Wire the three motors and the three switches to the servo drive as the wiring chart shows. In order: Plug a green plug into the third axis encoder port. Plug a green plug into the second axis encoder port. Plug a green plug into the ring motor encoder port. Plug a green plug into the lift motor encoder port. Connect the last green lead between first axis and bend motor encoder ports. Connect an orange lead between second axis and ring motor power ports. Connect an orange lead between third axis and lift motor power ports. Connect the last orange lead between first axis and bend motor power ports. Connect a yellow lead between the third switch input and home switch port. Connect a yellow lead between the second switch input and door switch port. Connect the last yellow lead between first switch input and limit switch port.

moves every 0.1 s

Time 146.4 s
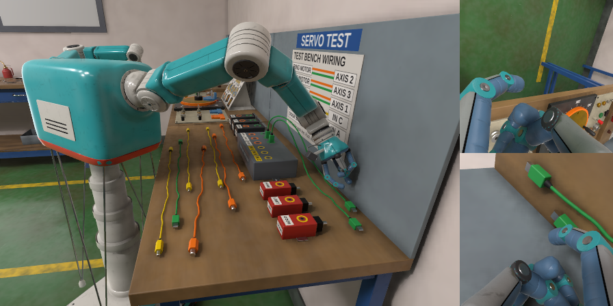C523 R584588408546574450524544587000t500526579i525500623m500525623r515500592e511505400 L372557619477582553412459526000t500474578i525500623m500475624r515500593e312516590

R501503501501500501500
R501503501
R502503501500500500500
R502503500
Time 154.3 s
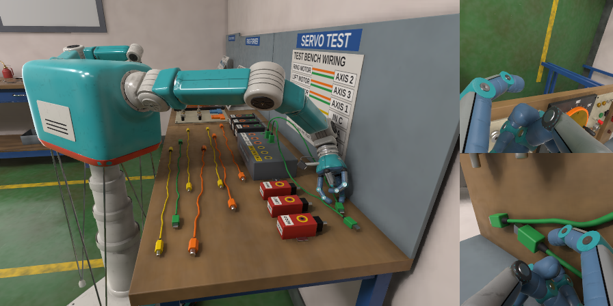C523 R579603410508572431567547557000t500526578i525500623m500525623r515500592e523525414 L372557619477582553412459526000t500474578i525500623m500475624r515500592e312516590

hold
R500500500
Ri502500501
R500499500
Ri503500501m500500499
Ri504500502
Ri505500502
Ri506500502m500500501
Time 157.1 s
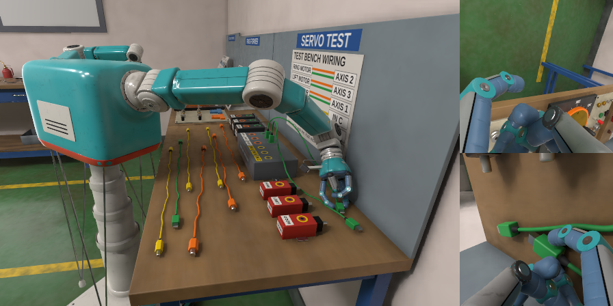C523 R579603403506572431568547556000t500526578i525500623m500525624r515500592e522524412 L372557619477582553412459526000t500474579i525500623m500475624r515500592e312516590

hold
hold
R500498499
hold
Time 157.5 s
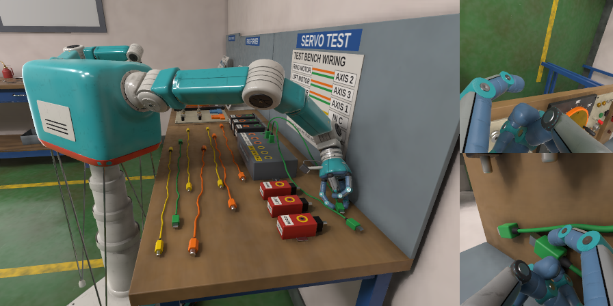C523 R579603403506572431568547556000t500526579i525500623m500525624r515500592e522524411 L372557619477582553412459526000t500474578i525500623m500475624r515500592e312516590

Ri494500501m500492500
Rm500494501
Ri494500501m500494501
Ri494500501m500493500
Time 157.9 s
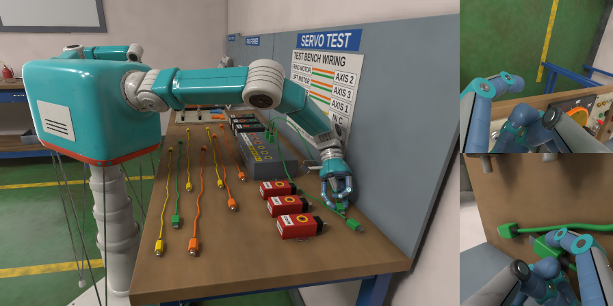C523 R579603403506572431568547556000t500526578i521500625m500520625r515500592e522524411 L372557619477582553412459526000t500474579i525500623m500475624r515500592e312516590

Ri494500500
Ri493500500m500491499
Ri491500498m500491498
hold
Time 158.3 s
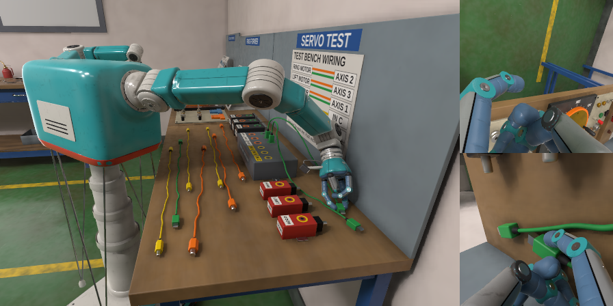C523 R578603403506572431568547556000t500526578i519500627m500519627r515500592e522524411 L372557619477582553412459526000t500474578i525500623m500475624r515500592e312516590

Ri492500498
hold
hold
Ri486500495m500487496
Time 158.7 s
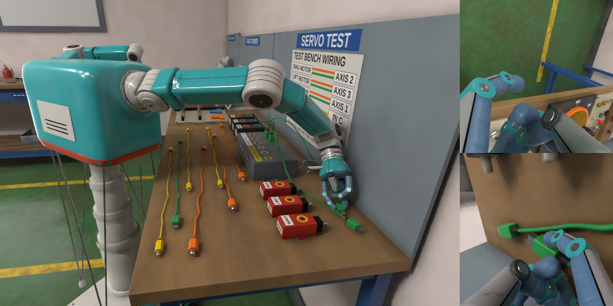C523 R578603403506572431568547556000t500526579i519500627m500519627r515500592e522524411 L372557619477582553412459526000t500474579i525500623m500475624r515500592e312516590

Ri486500494m500486494
hold
hold
hold
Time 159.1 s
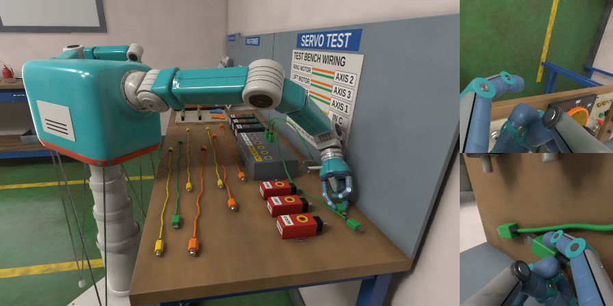C523 R579603403506572431568547556000t500526578i518500627m500519626r515500592e522524411 L372557619477582553412459526000t500474579i525500623m500475624r515500592e312516590

hold
hold
hold
hold
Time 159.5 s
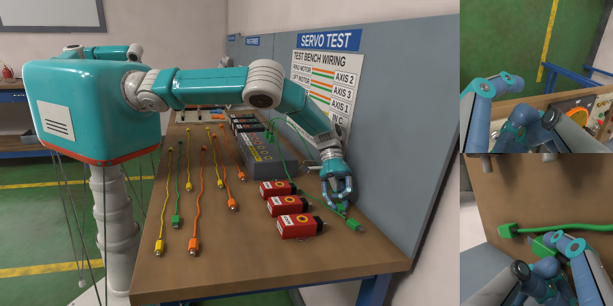C523 R579603403506572431568547556000t500526579i518500627m500519626r515500592e522524411 L372557619477582553412459526000t500474578i525500623m500475624r515500592e312516590

R499495501
R498490502501499500500
R497483505503499500500
R496477508505499501500
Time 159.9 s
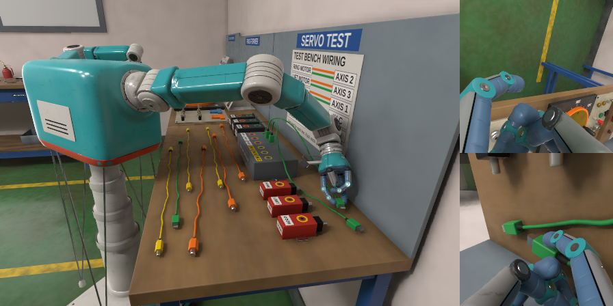C523 R578598404507574433568546558000t500526578i518500627m500519626r515500592e521521410 L372557619477582553412459526000t500474579i525500623m500475624r515500592e312516590

R495472509506498501500
R493469509507498501500
R492468511509499500500
R492469514510500500500
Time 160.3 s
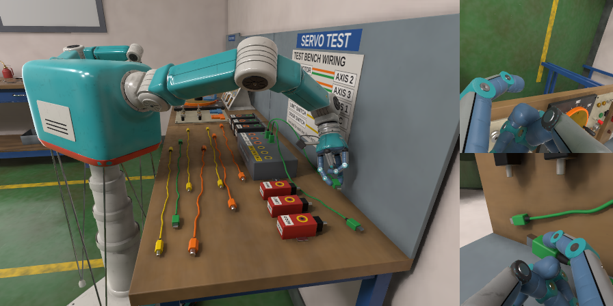C523 R575586410508582443566539564000t500526579i518500626m500519626r515500592e516512405 L372557619477582553412459526000t500474578i525500623m500475624r515500592e312516590

R492470515511501500500
R491472516512502499500
R490474518514502498500
R489475519515503498500
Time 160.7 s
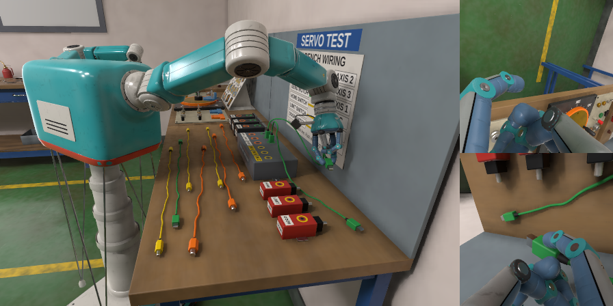C523 R571574418508591459568525569000t500526579i518500626m500519626r515500592e511504400 L372557619477582553412459526000t500474579i525500623m500475624r515500592e312516590

R489474519515504499500
R489474520515504499500
R489475520516503499500
R488476520516503498500
